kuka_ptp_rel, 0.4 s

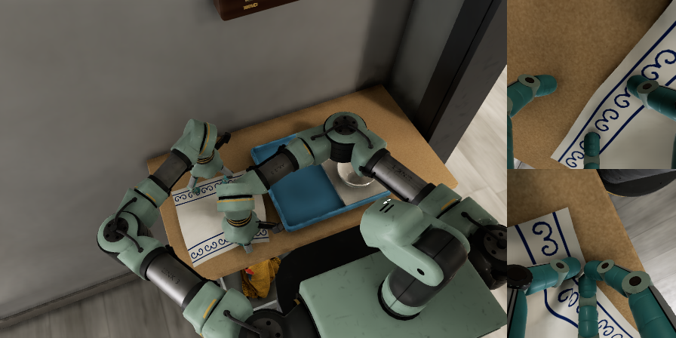R joints 89 -13 -94 92 -122 104 133, 341 174 14, -3 0 -100, -50 87 2, 6, tips 0 -21 145, 5 -3 146, -6 -2 146. L joints 82 37 -80 94 -140 109 -100, 567 203 19, 16 0 -99, -50 -86 -8, 77, tips 0 47 147, 40 -23 147, -41 -23 147. Torso joints 250. Base. Camera -74 246 1006, 53 -15 -84, -34 -94 -5

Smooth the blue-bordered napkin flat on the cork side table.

R: GRIP(3.6)
R: SET_index({index_x 1.6, index_y 1.2, index_z 0.9})
R: SET_middle({middle_x -1.0, middle_y 0.1, middle_z 0.5})
L: PTP_REL {A1 0.97, A2 -1.85, A3 -0.26, A4 -1.92, A5 0.27, A6 0.42, A7 -0.24}
L: GRIP(85.6)
L: SET_thumb({thumb_x 0.0, thumb_y 4.3, thumb_z 0.7})
L: SET_index({index_x 3.9, index_y -2.1, index_z 0.0})
L: SET_middle({middle_x -2.4, middle_y -2.1, middle_z -0.2})
